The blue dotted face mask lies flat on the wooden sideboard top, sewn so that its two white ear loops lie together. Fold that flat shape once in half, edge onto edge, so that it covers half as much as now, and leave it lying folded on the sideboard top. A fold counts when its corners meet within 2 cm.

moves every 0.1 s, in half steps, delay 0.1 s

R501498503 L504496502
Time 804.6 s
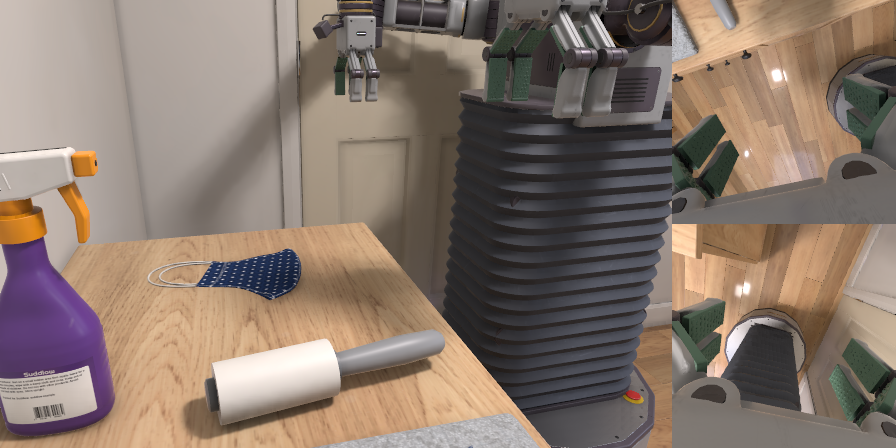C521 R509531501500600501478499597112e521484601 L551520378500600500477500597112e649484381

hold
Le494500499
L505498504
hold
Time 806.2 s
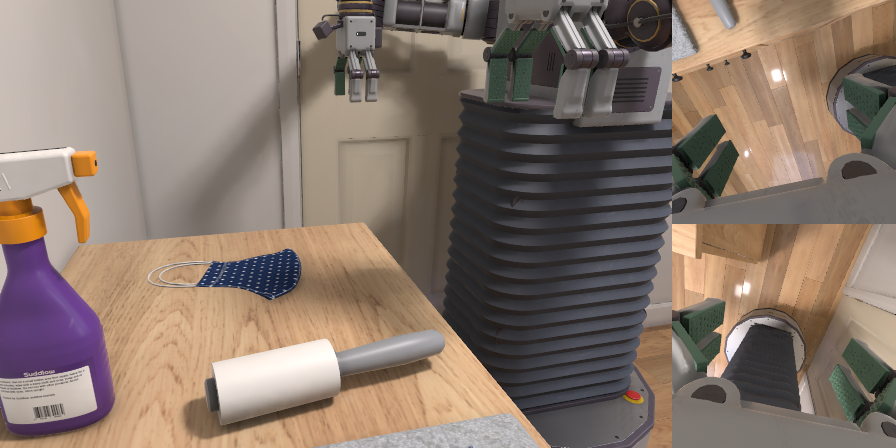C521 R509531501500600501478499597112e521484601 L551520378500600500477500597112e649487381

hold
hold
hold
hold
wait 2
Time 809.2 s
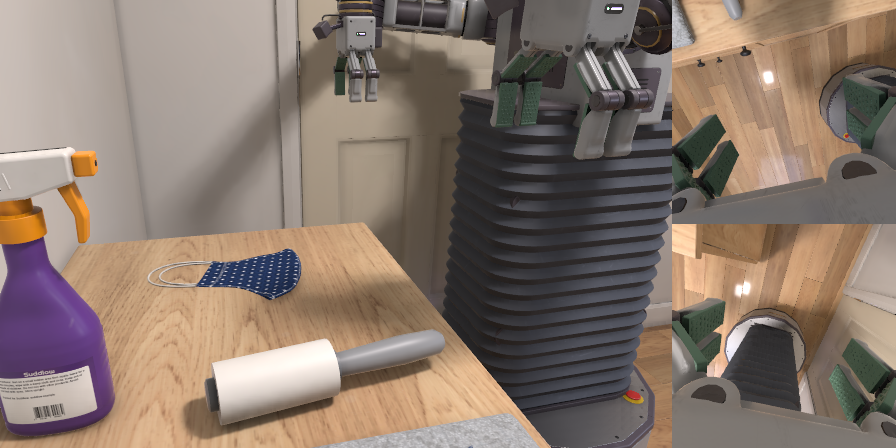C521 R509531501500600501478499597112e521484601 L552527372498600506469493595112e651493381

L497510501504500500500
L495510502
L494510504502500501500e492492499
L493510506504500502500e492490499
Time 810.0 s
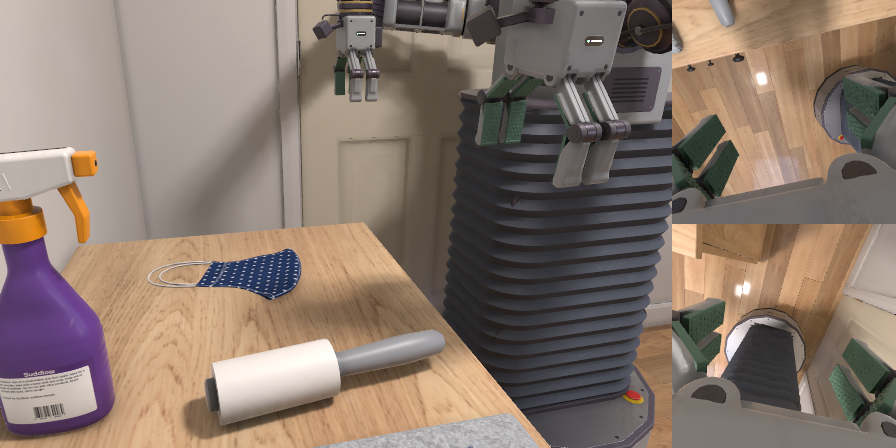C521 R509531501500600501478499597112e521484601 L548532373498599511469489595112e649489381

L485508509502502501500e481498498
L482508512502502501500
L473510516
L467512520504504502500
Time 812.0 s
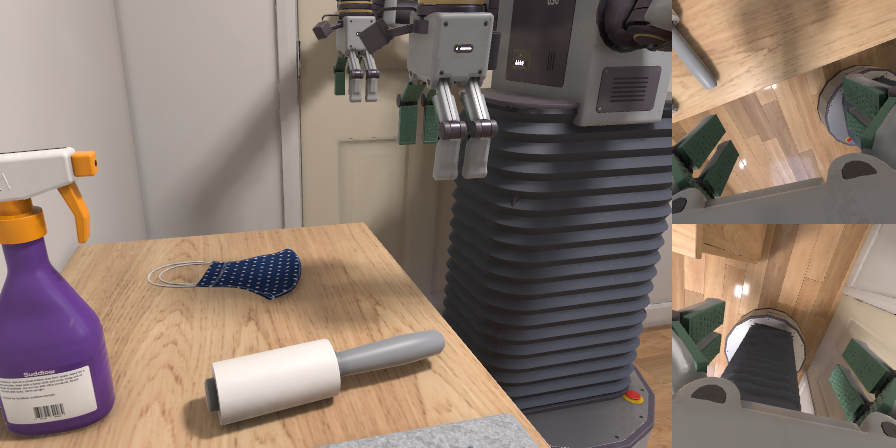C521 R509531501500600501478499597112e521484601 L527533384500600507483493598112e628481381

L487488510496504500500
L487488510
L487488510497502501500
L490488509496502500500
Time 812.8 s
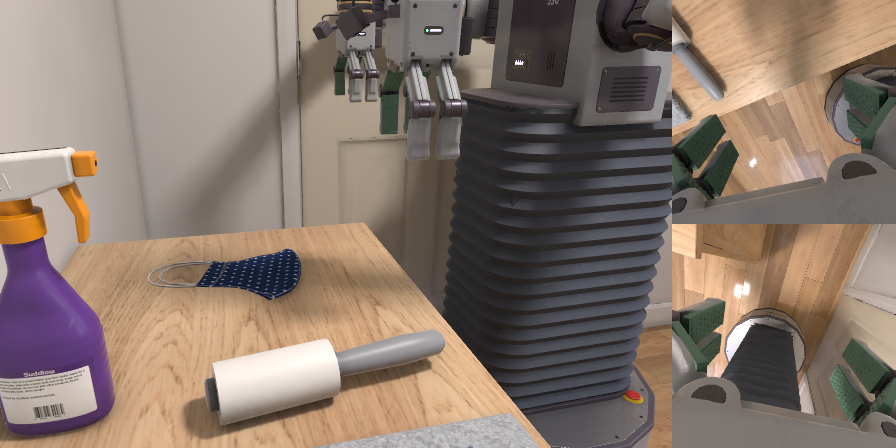C521 R509531501500600501478499597112e521484601 L521530387500600502487498599112e623479382

L495490507
L496490505498500499500
L498492504498500499500
L498494504
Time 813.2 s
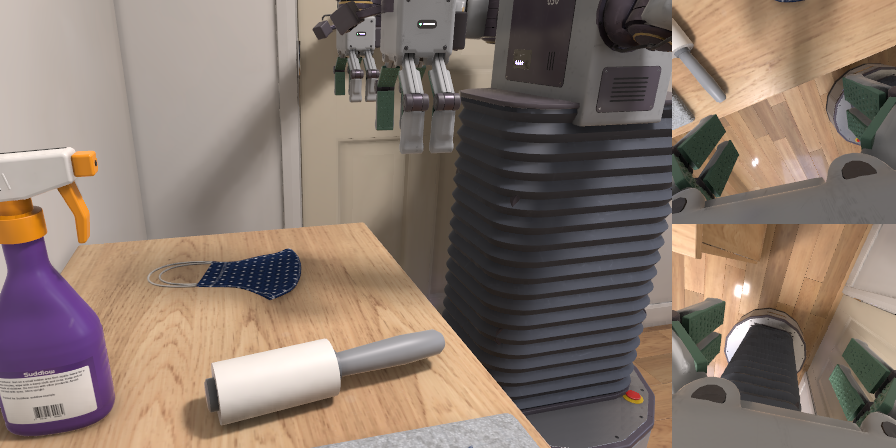C521 R509531501500600501478499597112e521484601 L520529387500600501487499599112e621478383

L500494504497502501500
L501494503
hold
hold
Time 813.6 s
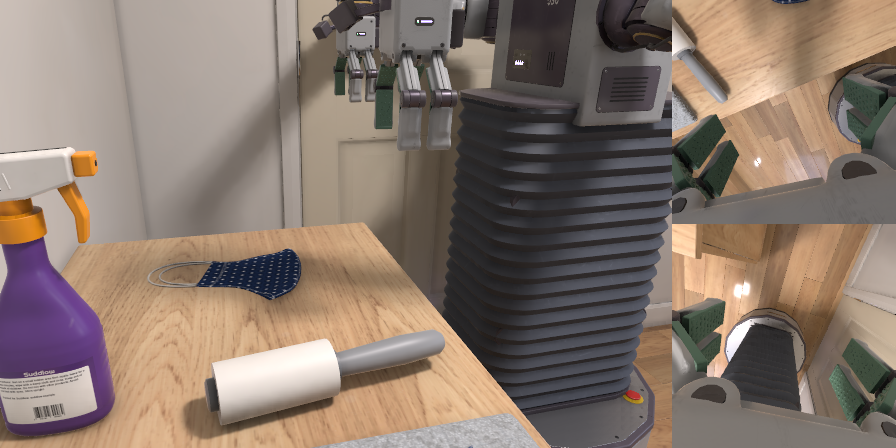C521 R509531501500600501478499597112e521484601 L520529387500600500488500599112e621478383

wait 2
L501496503
L500494504
L500492509
L500490509
hold
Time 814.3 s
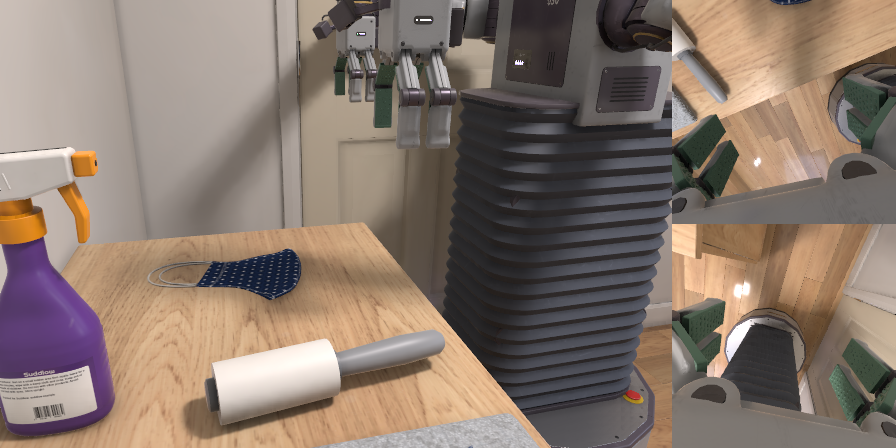C521 R509531501500600501478499597112e521484601 L520528388500600500488500599112e621477383

L501496503
hold
hold
hold
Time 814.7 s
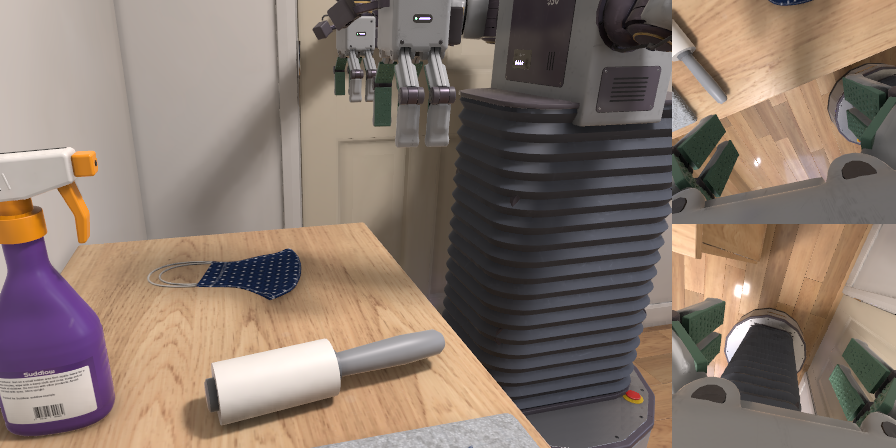C521 R509531501500600501478499597112e521484601 L520528388500600500488500599112e621477383

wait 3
L502494501
L503494499
L503494497500498500500
L504494495
L505492493501498503500
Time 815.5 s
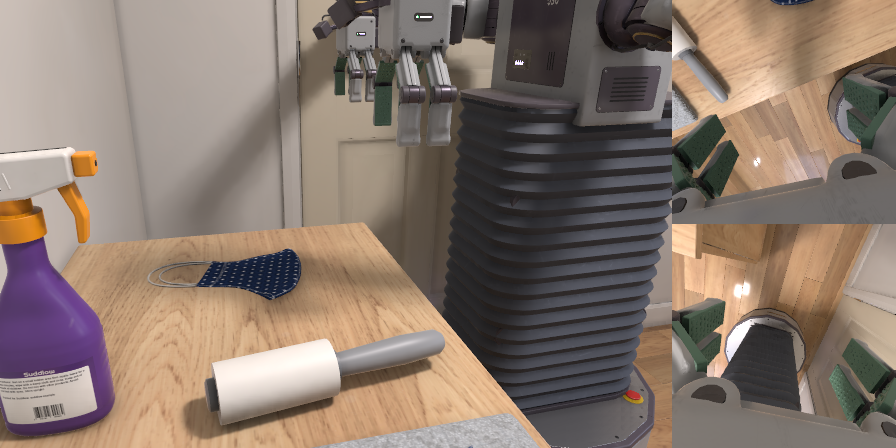C521 R509531501500600501478499597112e521484601 L520528387500600500487500599112e621477383

L506492492
L507492490
L506490487499498502500
L506490485500498504500e504494500
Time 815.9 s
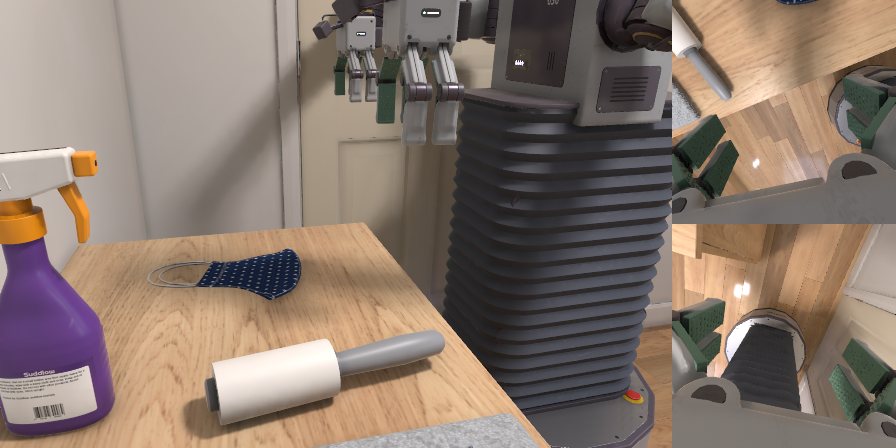C521 R509531501500600501478499597112e521484601 L521527384499600501486499599112e622477383

L506490485500498504500e506492501
L509488484500498504500e504494500
L510488483500496504500e509494500
L512488479500496504500
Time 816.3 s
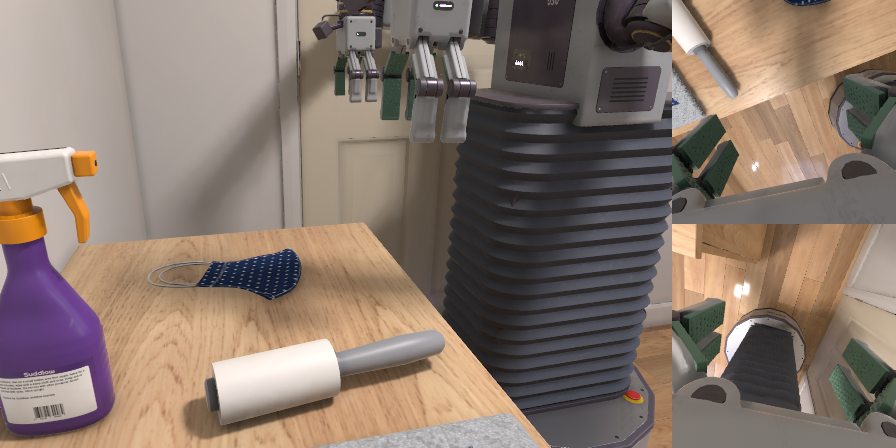C521 R509531501500600501478499597112e521484601 L522525381495600501484498599112e626476382

L512488477500496504500
L511488476500498504500
L511486474502498505500
L514486473502496505500e513498499
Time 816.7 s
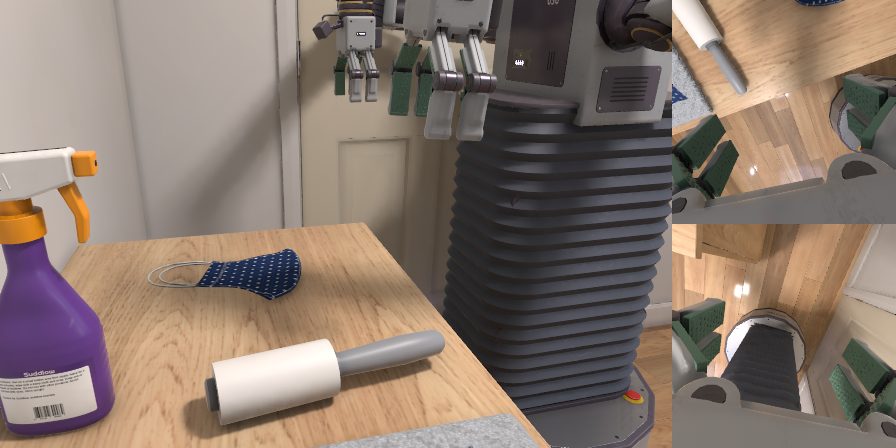C521 R509531501500600501478499597112e521484601 L524523374491600502482496598112e629477382

L514488473501496507500e513494499
L514488473501496507500e513496499
L515488472501496507500e513498499
L516488470501496507500e513500499
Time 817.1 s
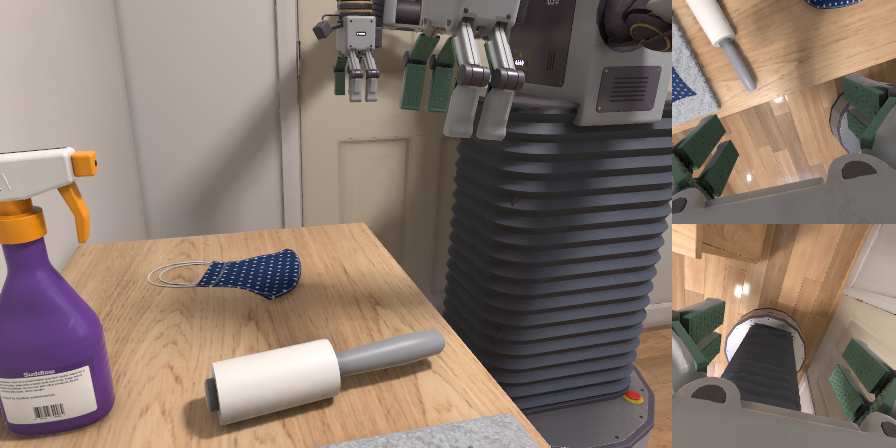C521 R509531501500600501478499597112e521484601 L527522369487599503480494598112e634477381

L517488471503496508500e516506498
L517490471503496508500e516508498
L517492471503496508500e520504500
L517492471503496508500e515504500
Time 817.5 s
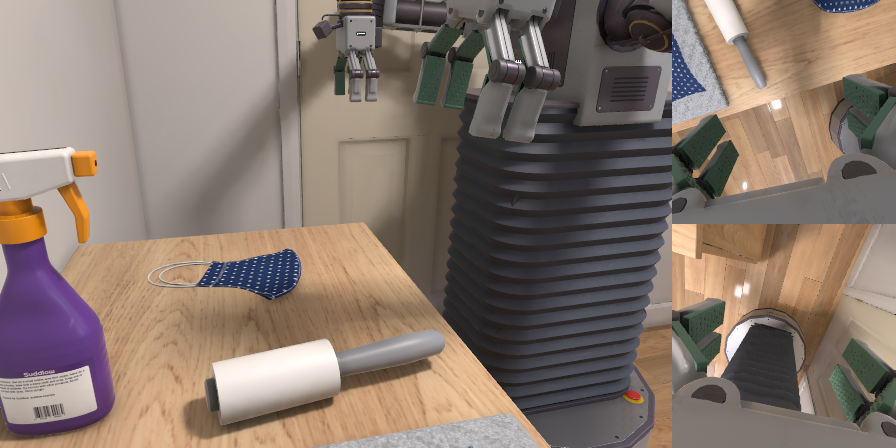C521 R509531501500600501478499597112e521484601 L530520361481598505477490597112e638479381

L517494471502496510500e520508500
L518496473504496511500e518510499
L518496473504496511500e518510499
L518498473504496511500
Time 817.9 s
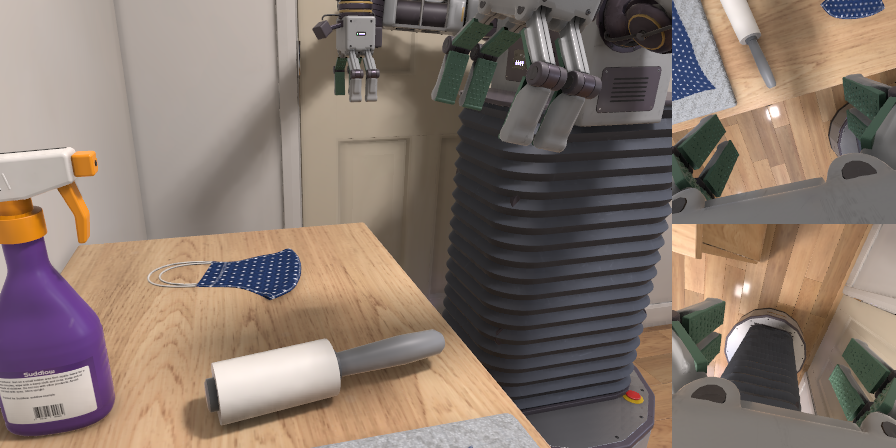C521 R509531501500600501478499597112e521484601 L534520355473596507475486596112e643482381

L517500472504496511500
L516504474506496511500
L512504477506498511500
L512506479506498511500
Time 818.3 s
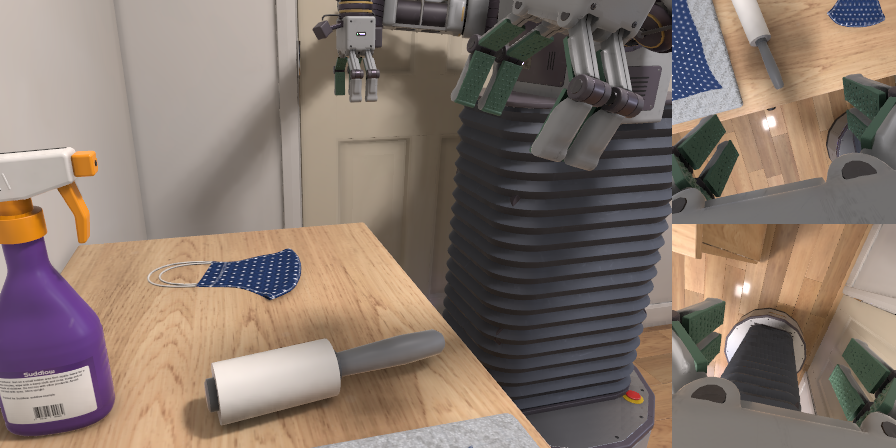C521 R509531501500600501478499597112e521484601 L536522349465593511475480595112e648487381

L511506481506498511500
L510508483506498511500
L506508485505498513500
L503512488505498513500
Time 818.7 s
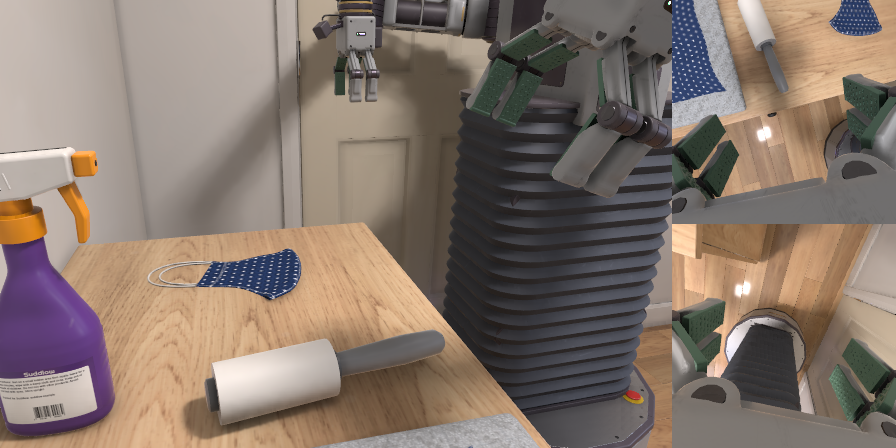C521 R509531501500600501478499597112e521484601 L537524345457589514476473593112e651491381

L500514489507500514500
L497514492507500514500
Re499502497 L493514495507500514500e495544502
L492516499507502514500e490554502
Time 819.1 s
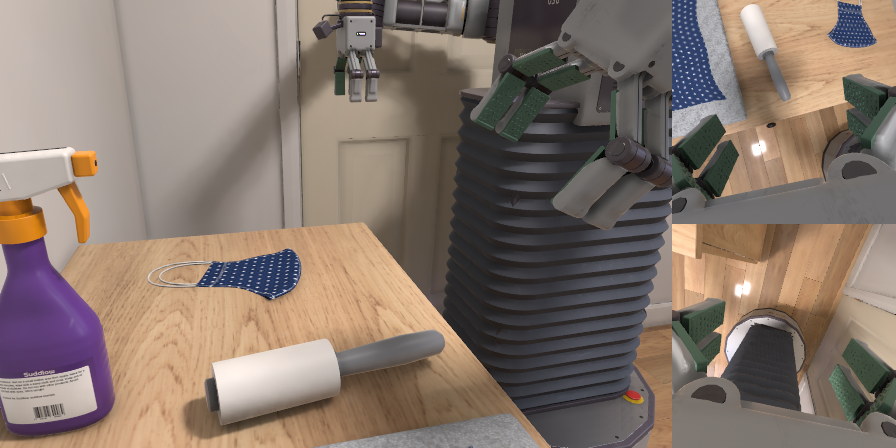C521 R509531501500600501478499597112e521484601 L537528343450585518477468592112e653494382

L483516503508502517500e486558502
L473522508511504520500e481556503
L463530514510506522500e476562505
L455528517511508525500e473558506
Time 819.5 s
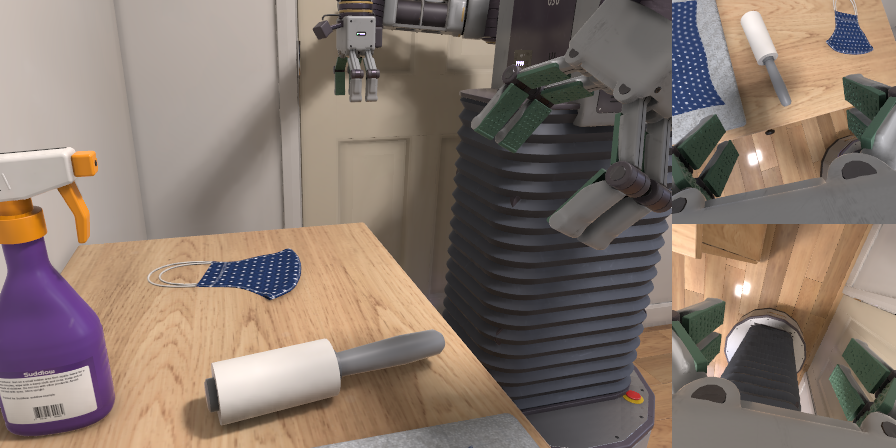C521 R509531501500600501478499597112e521484601 L534531343443579522482462591112e652503382

L450524524509508524500e472550505
R503498503 L451524526508506521500e472546505
L459512523505506518500e473538506
L463506525506506516500e472530505
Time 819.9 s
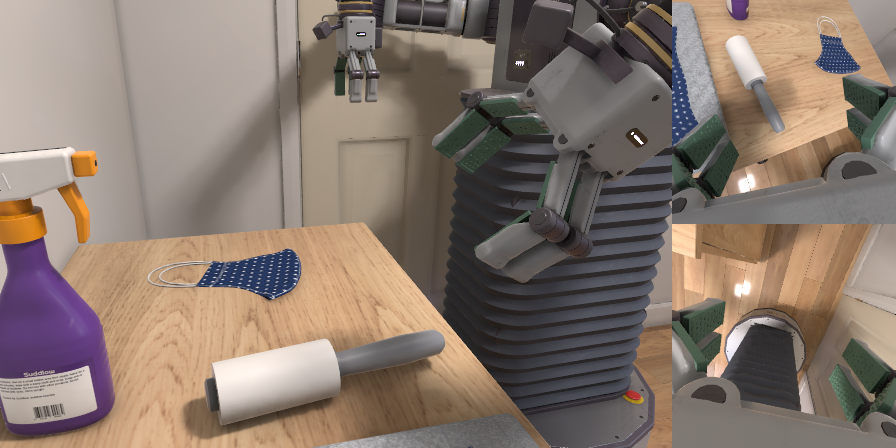C521 R509531501500600501478499597112e521484601 L525535347435571529491456589112e647512383

L458508530507506514500
L456508531505506513500
L455508533504506511500
L456508535505506509500e462524507
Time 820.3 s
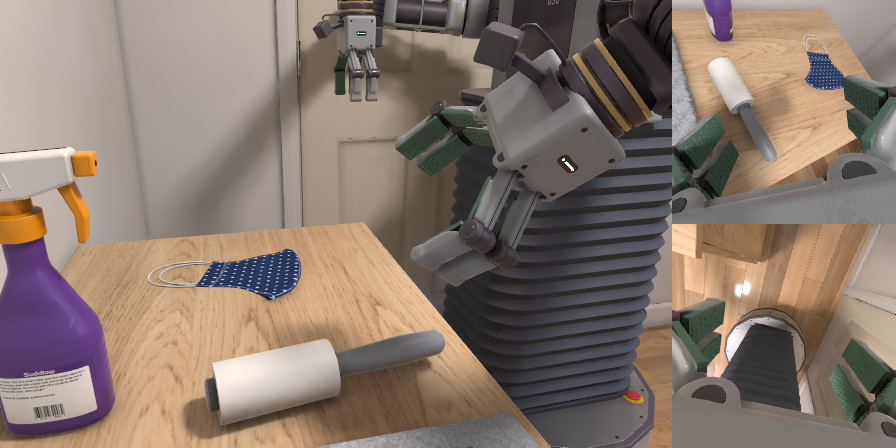C521 R509530501500600501478499597112e521483601 L515537352431563535500451587112e640518385

L455508537506504507500e462520507
L457508538505504504500e457520507
L458510540505506502500e455518508
L460510541505506498500e452514509
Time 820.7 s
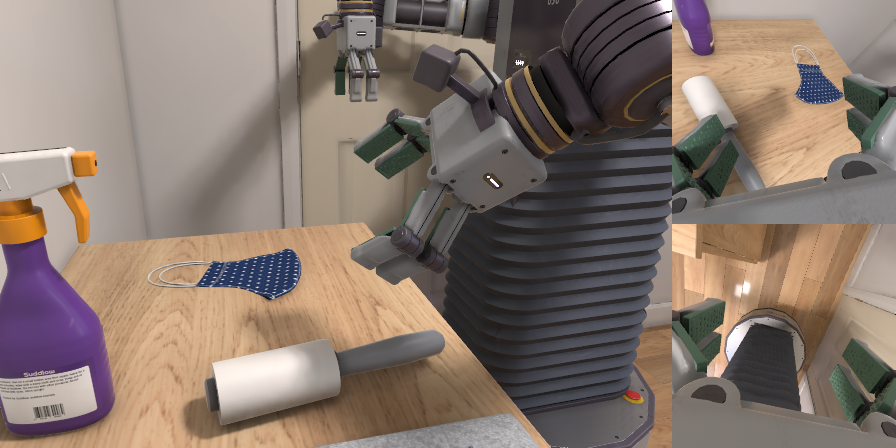C521 R509530501500600501478499597112e521483601 L504540361431559541505447585112e632521386

L463512540504506495500e450510509
L464512543505506493500e448510510
L467514540504506491500e448506510
L469512541503504488500e448500508
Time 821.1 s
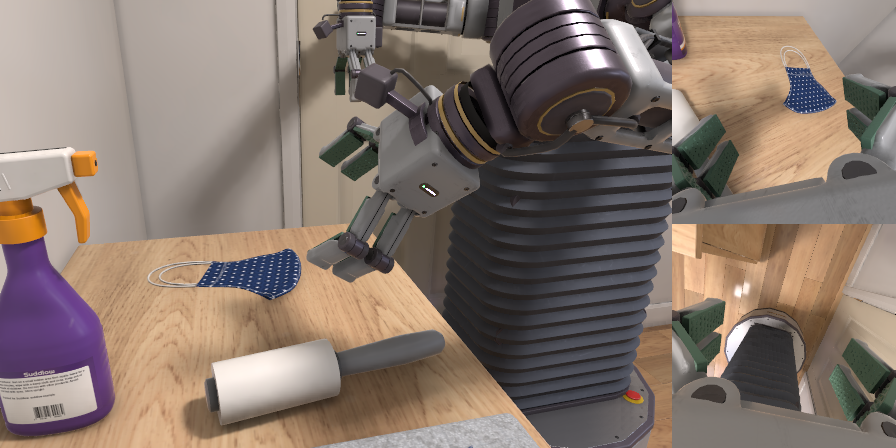C521 R509531501500600501478499597112e521483601 L497544368436561546506444583112e623523387

L469510541504504486500e448496510
L471508540502504486500e447496511
L474506539500504485500e447494511
L474504539500504485500e449490512
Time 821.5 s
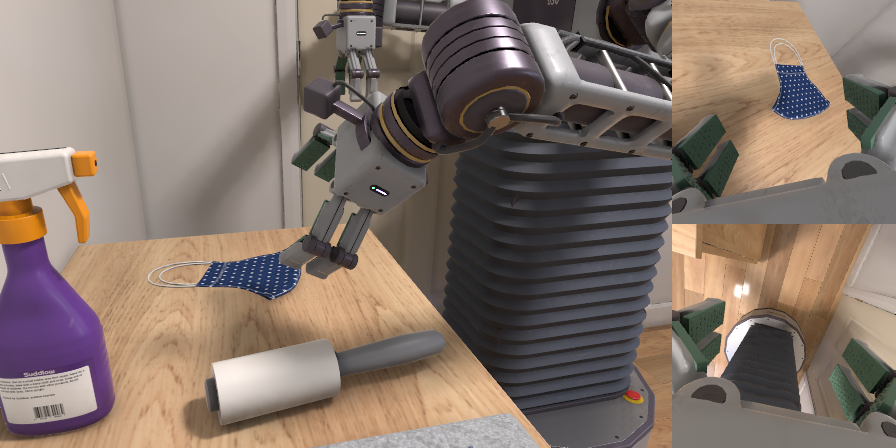C521 R509530501500600501478499597112e521483601 L490546377445568549502442582112e614521389

L475502537498504484500e448488514
L477498533496504485500e448486514
L479496532496504485500e450484513
L479492532496504485500e450478513
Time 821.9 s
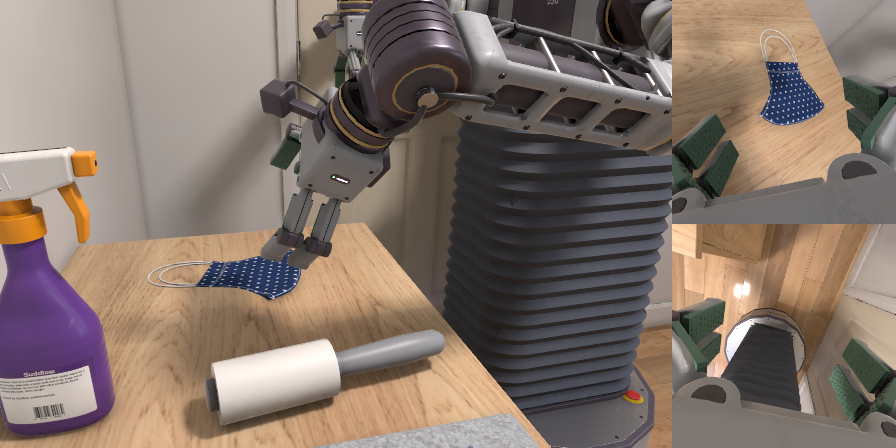C521 R509531501500600501478499597112e521483601 L484547383455574549498444583112e605518391

L480490530495504487500
L481486529493502486500
L484486526491502485500e456474516
L483482523490500487500
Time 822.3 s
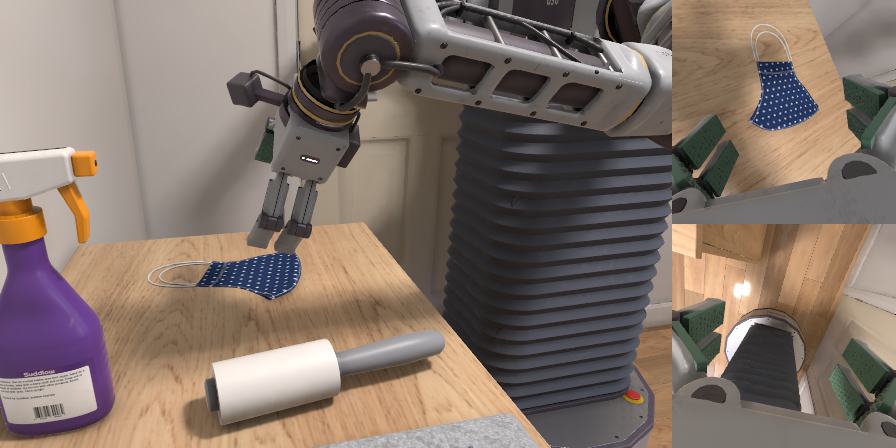C521 R509530501500600501478499597112e521483601 L480545388462580547495448585112e597514393

L485480520490500487500
L487480520490500487500e459474519
L487476519490500489500e462470516
L488476517490500489500e463470519
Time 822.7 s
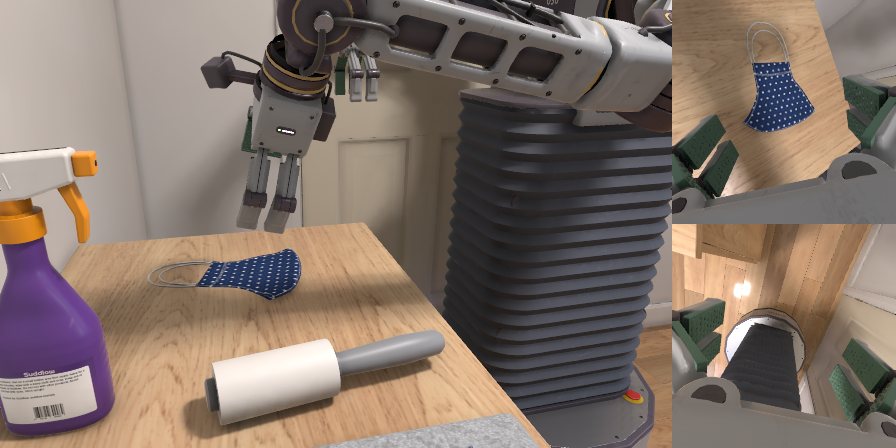C521 R509530501500600501478499597112e521483601 L477542391470586541490454588112e591508396

L491476516490502489500e462470521
L491476516487502490500e465470520
L492478514487500490500e465470520
L494478515487500490500e467472520
